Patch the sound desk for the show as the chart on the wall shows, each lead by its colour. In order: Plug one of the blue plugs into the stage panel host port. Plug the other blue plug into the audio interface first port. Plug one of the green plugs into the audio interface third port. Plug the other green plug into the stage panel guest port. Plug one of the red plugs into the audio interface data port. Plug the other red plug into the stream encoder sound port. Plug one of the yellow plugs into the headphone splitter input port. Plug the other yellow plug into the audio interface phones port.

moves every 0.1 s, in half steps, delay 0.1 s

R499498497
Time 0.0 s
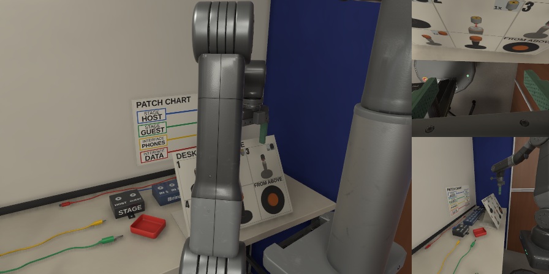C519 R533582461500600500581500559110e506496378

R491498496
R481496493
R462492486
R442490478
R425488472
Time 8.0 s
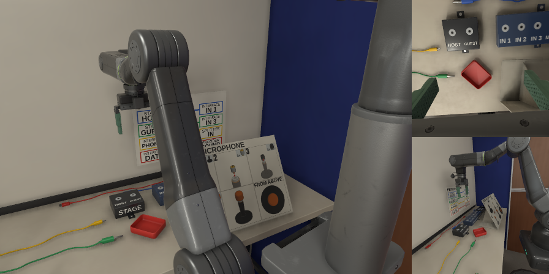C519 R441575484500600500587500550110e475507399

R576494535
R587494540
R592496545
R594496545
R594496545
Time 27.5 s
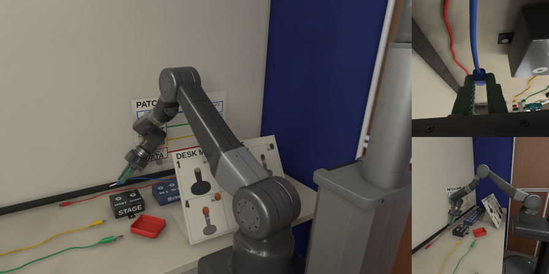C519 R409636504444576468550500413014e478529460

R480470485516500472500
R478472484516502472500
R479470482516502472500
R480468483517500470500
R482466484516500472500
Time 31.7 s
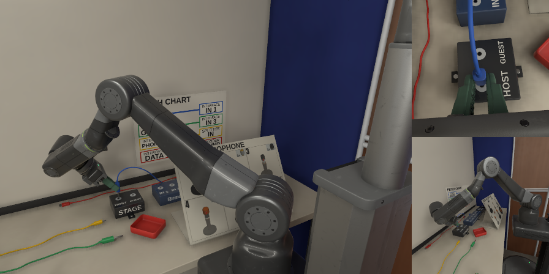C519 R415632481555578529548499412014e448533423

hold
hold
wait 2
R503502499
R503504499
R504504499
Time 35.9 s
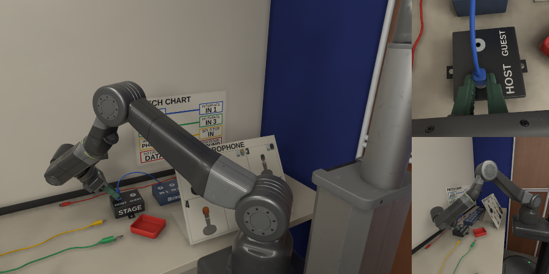C519 R415639481554579529548499412014e446537424

R504492499
R504496499
R504498499501500498520
R504500499
hold
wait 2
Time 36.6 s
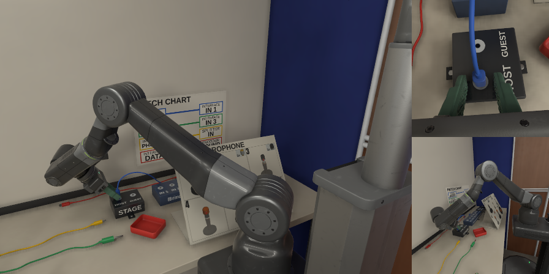C519 R415640481555578529548499412034e445538424

hold
R501498498
R499494497
R497490497
R494482494
R491474490
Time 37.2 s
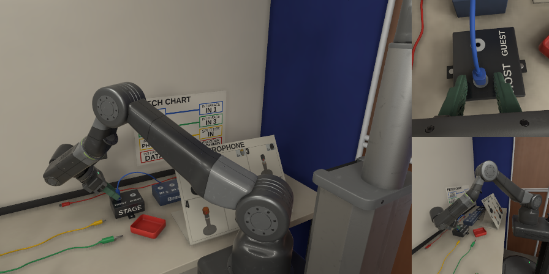C519 R414638480555578529548499412034e445537423

R489468490
R486466491
R486468491
R488472492
R494480494
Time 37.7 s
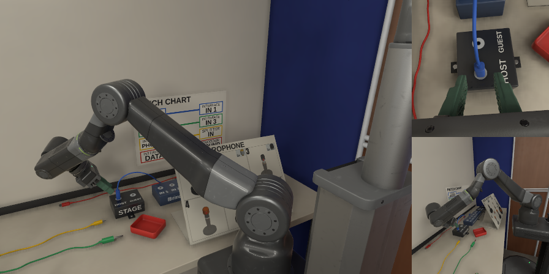C519 R410631478555578529548499413034e446535421

R497486497
R501492498
hold
hold
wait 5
R504494501498498499500
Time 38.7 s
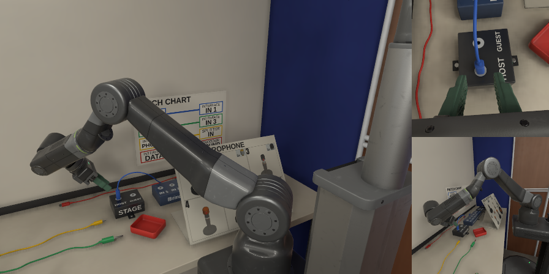C519 R409628477555578529548499412034e446535421

R506490502494492498500
R509482505491486495500
R511474510488482492500
R513466513484478490500
R510462514482474490504
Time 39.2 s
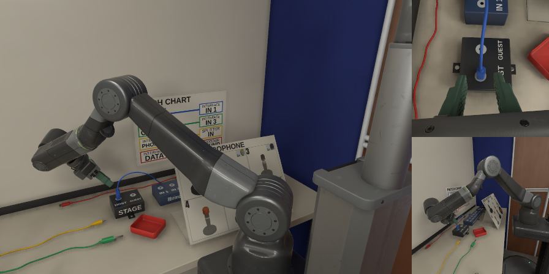C519 R411623479555578529560487421034e448532421

R511462512482472490500
R513464513480472489500
R515462513480472489500
R513462513480472489504
R513462513481472487497
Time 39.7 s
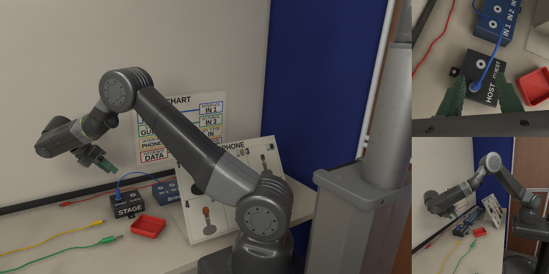C519 R413614483555578530576468443038e452527422

R513462513483472488500
R515464513482474490500
R516466514480474489500
R520470515481472487500
R526476517481472487500
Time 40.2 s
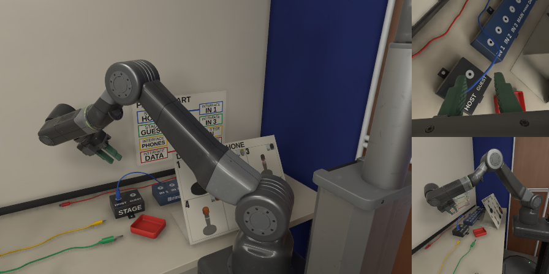C519 R417605487556577531582451471035e456523423

R533482522481474487500
R538488525481474487504
R539492528480474485500
R541494529480474485500
R543496529482474485500
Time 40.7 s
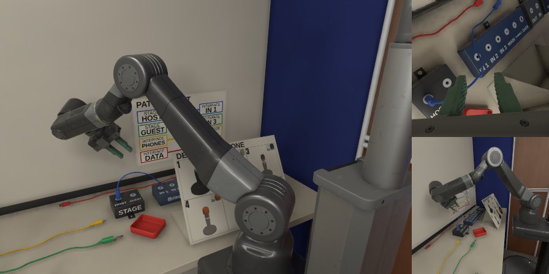C519 R426602494559575531578438503039e460520427

R544494527482474485497
R544494527481476487500
R544494527481476487500
R543494529480474485500
R543494529480474485500
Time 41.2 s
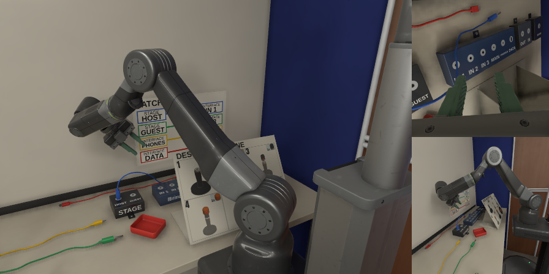C519 R437601501561573532565431532036e465517431

R544494532482474485500
R545494530482474485500
R543494529482474485500
R540496526479474487500
R542498527479474487500
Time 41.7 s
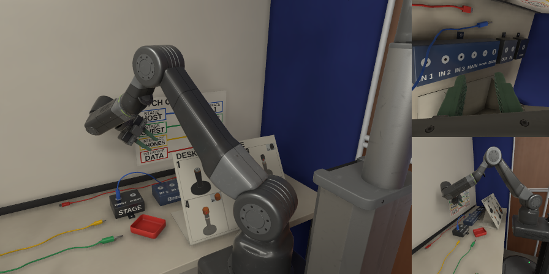C519 R449600510563570534544432559036e470515435

R541502529480476485500
R540508530480476485500
R538514530479476487500
R538518530479476487500
R537520529478476484500
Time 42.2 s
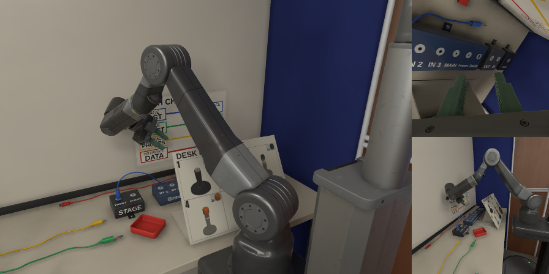C519 R459603518564569534519442579036e473515440

R537520529478478484500
R536520531478478484500
R537518529478478484500
R535518527477476486500
R535520529479476487500
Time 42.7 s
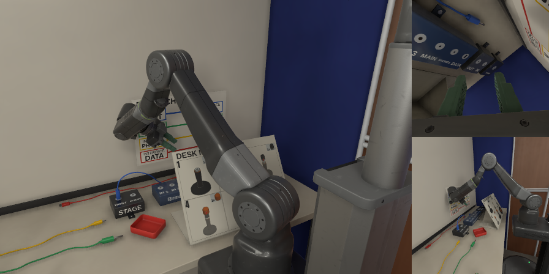C519 R469608526567566534493460591036e475519447

R537520529480478485500
R537520529478478484500
R534520530477476486500
R535520529477478486500
R533520528478478484500
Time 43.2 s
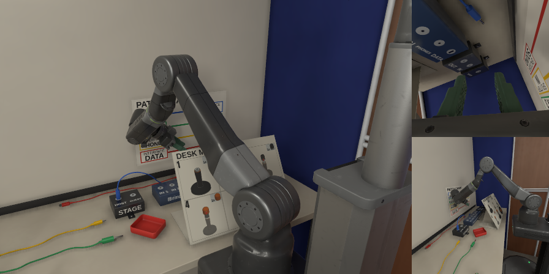C519 R478614535569564535469483594036e477523454

R533524528482478485500
R529526527483482488500
R525532521488488492500
R520540517491490495500
R514546515
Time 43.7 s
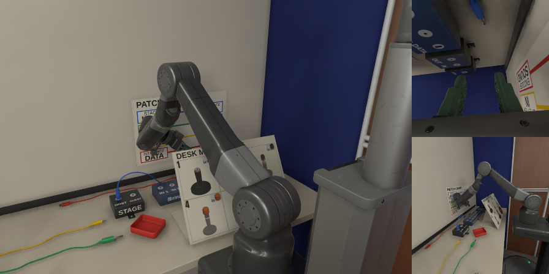C519 R485622542570562536454500589036e479529461

R511548510
R510544508
R508538507
R507528504
R504520501
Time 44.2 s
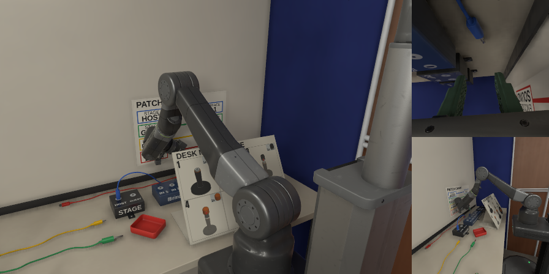C519 R487634545570562536454500589036e478536465

R503508499
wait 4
R501498498
hold
hold
R500506500500500500504
R502514501500500500505
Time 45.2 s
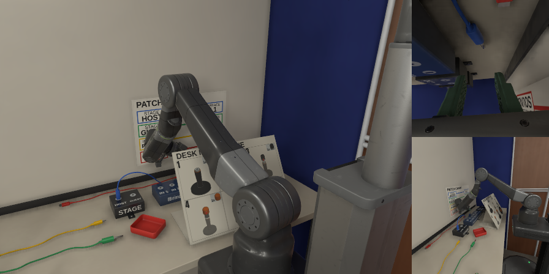C519 R487635545570562536454500589036e477537466

R506524502497498501500
R507530504497498501508
R507536504499498502500
R504540506
R503536503499500502500
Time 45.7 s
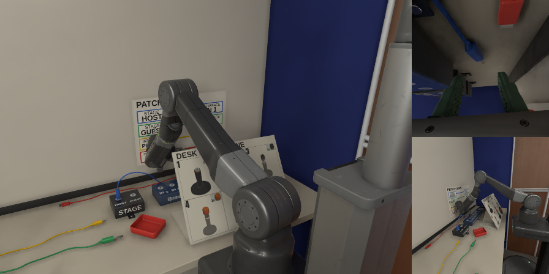C519 R488644546569563536453501588044e477543469

R502532501
R501526498
R501520498499500502504
R501512498
R503506499
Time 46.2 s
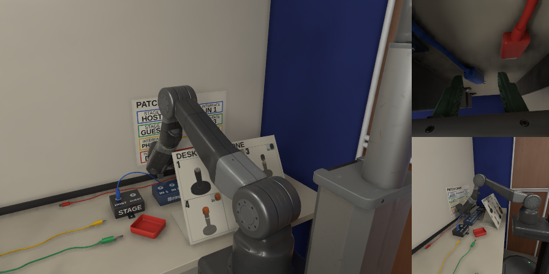C519 R488651546568564536453501588044e476547471

hold
R501500498500498500497
hold
hold
hold
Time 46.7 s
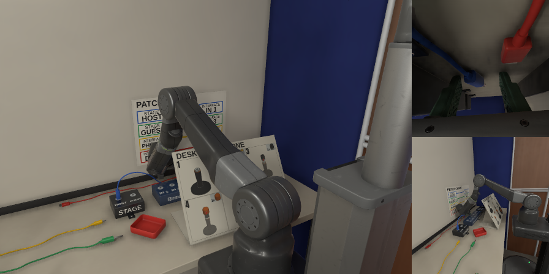C519 R488652547568564536452501588045e476548471

hold
hold
R501498498502500501479
hold
hold
hold
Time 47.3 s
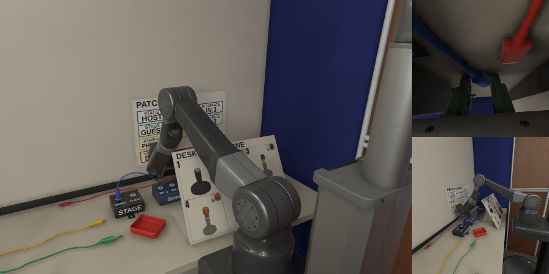C519 R488652547568564536453501588024e476547471

R501498498500500500476
hold
hold
hold
hold
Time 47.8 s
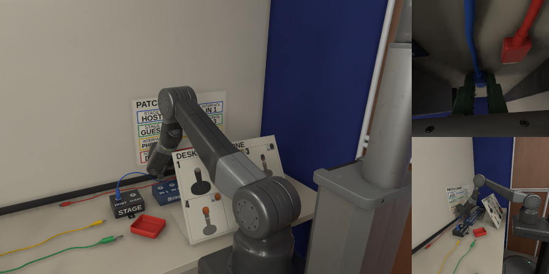C519 R488652546568564536453501588014e476548471

hold
hold
R501492498
R499482496
R497472495499500502500
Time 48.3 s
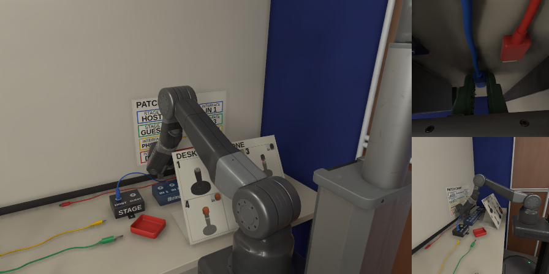C519 R488650546568564536453501588014e476546471

R493464496496500505500
R487458494495500509500
R482454492494500513500
R475458485492500518500
R471464480489500521500
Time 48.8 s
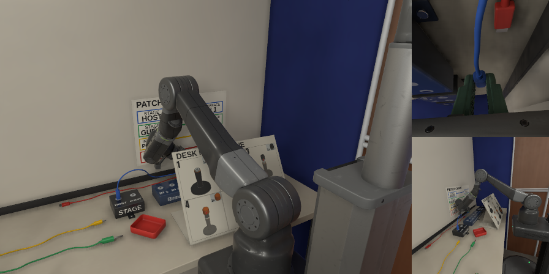C519 R484640544561572533452501588014e478536466

R468470476485500525500
R462474475484502528500
R459474471483500530500
R457474471483500530500
R457474471483500530500
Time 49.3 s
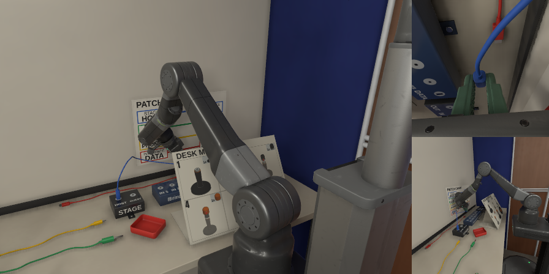C519 R473633537540589521452501588014e481526460

R460474470483500530500
R462472470483500530500
R463472471483500530500
R464474469483500532500
R468478468483500532500
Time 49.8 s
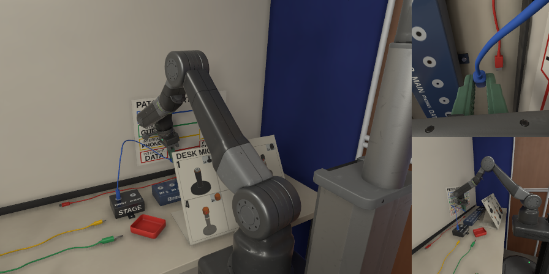C519 R462626530513599506452501587014e486518455

R475482466483500530500
R482486465483500530500
R487490464483500530500
R489492463483500530500
R490494461483500530500
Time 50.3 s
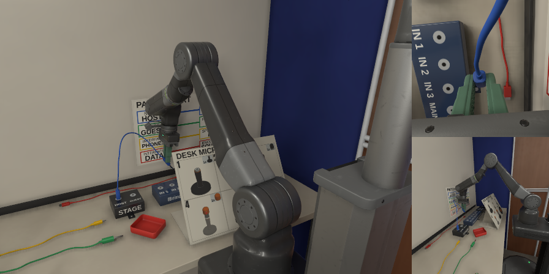C519 R457623520485598491451500587014e493513454

R490494461485500531500
R489494463485500531500
R491492463483500530500
R492492461483500530500
R493494464484500528500
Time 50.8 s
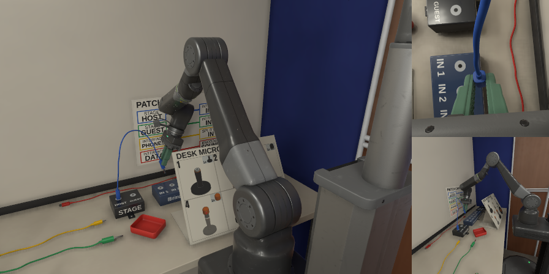C519 R454622510458588478452499588014e499510455

R494496466487500525500
R496502469489500521500
R497510472490500516500
R501518477495500509500
R504522482
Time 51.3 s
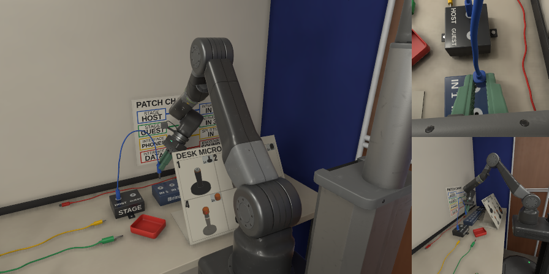C519 R453624503443577470452499588014e502511457

R503520486
R504514489
R503508492
hold
R501500498
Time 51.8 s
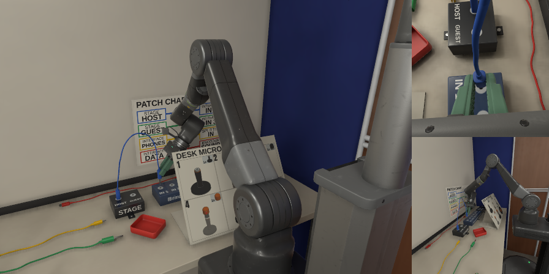C519 R453628501443577470452499588014e502512458

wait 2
R501504496499500502500
R502508494
R501510496
R501510498
R501508498
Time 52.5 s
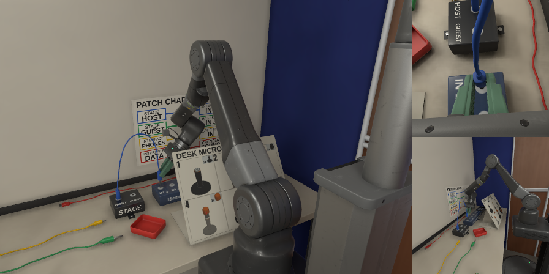C519 R454630500443576470452499588014e501513459

R501506498
R501506496
R501506496
R501506498
R501508498
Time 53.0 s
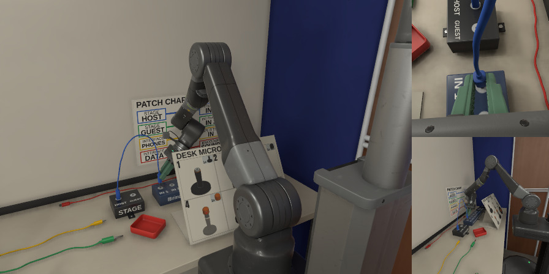C519 R454632500443576470452498588014e501514460

R499508497
R501506498
hold
hold
hold
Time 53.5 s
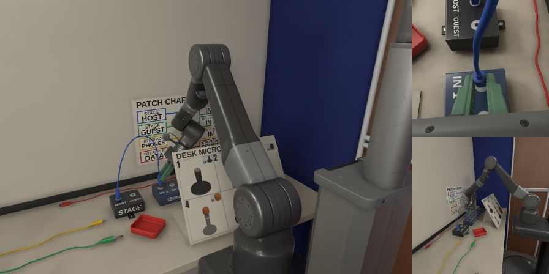C519 R454633500443576470452499588014e501515461

hold
R499504497
R501510498
R501512498
R499512497
R499512497
R501512498
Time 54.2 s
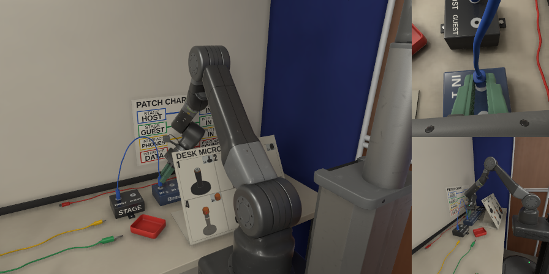C519 R454636500443576470452499588014e500516462

R501514496
R499518496
R499516496
R499514496
R501512496
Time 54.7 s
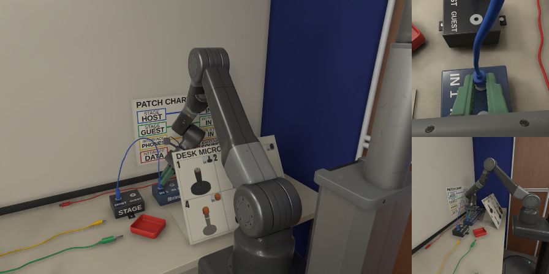C519 R454638500442576470452498588014e500518464

R501512496
R501512496499500497500
R499516496
hold
hold
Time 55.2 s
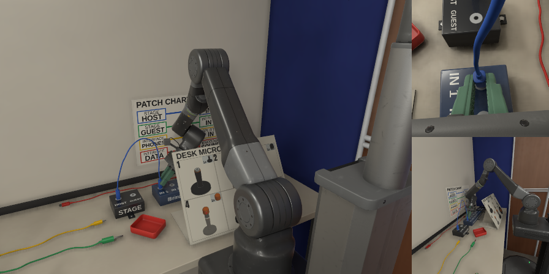C519 R454638500442575469452499588014e500518464

hold
R499510496
R499504496
R499500496
R501496496
R501494496
hold
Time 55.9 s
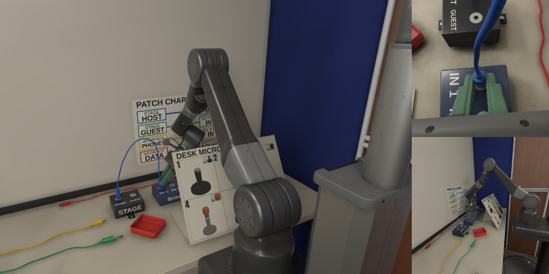C519 R454638500443576470452499588014e500518463

hold
R501498498
R501502498499500502520
hold
hold
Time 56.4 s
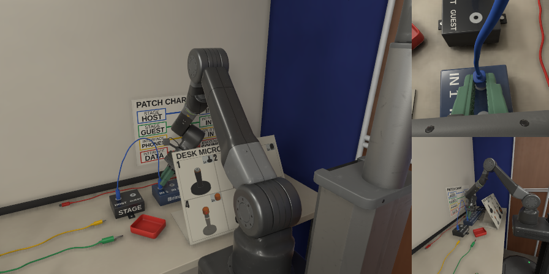C519 R454639500443576470452499588028e500518464

hold
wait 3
R503496499
R506490502
R509482503
R513476504
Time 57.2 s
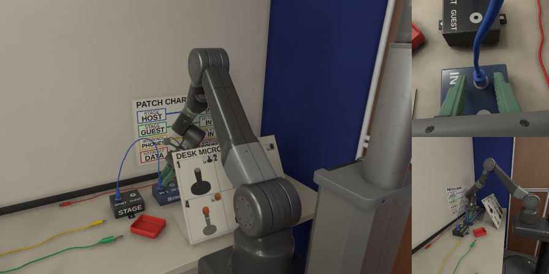C519 R455637501442576470452499588034e501517463

R517470506
R520466509
R518468508
R515474507
R509480505
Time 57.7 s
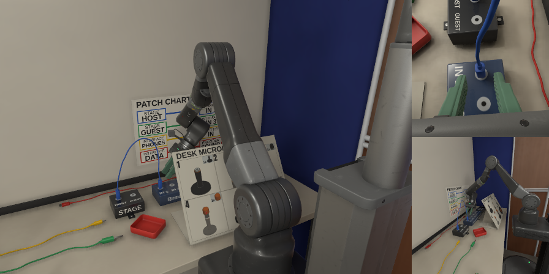C519 R459629503442576470452499588034e505513461

R508488503
R504494499
hold
hold
R506494494501498496500
R516488491503498491504
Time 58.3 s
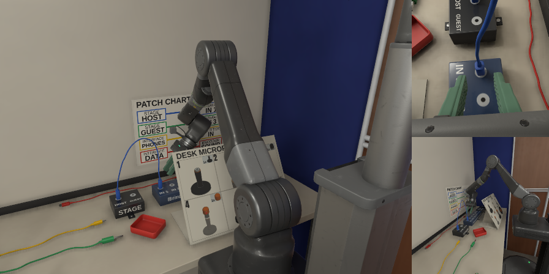C519 R460628504443576470452499588034e505512460

R525478483507500485500
R530470474511500479500
R527466465513500473500
R518466460517500470500
R506470458517500470500
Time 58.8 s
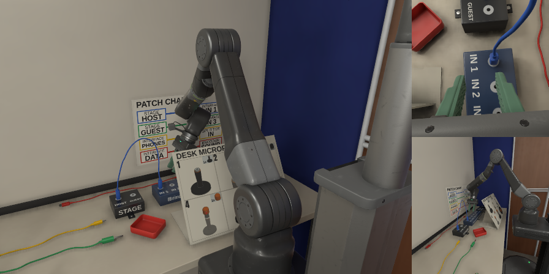C519 R467621498458588477452500588038e506501445

R494474456517500470500
R482480452517500468500
R475484449517500468503
R464490450517500470500
R455494453516500472500
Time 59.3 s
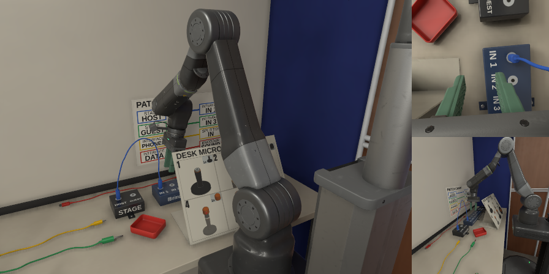C519 R463615485486599492452500588038e500494428

R445496450514500471500
R439498448514500471503
R439502448516500472495
R444504447516500472500
R450506447517502470500
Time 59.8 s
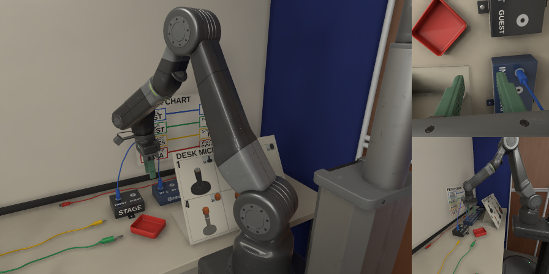C519 R447615472513599507452500588041e486497418

R457512445515504469505
R460516444514504471500
R465518442514504471500
R467518442515504469500
R466520444515504469500
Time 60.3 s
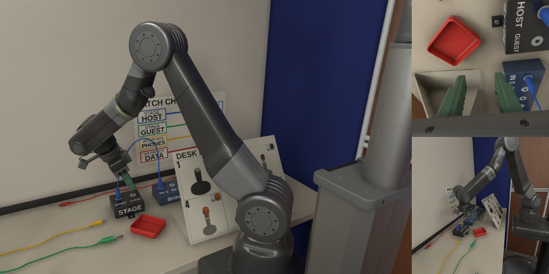C519 R435618457541589520455501589036e467506410

R465522446514504471500
R469524449513504473500
R472528457512502477500
R479532463509502480500
R484536467506502483500
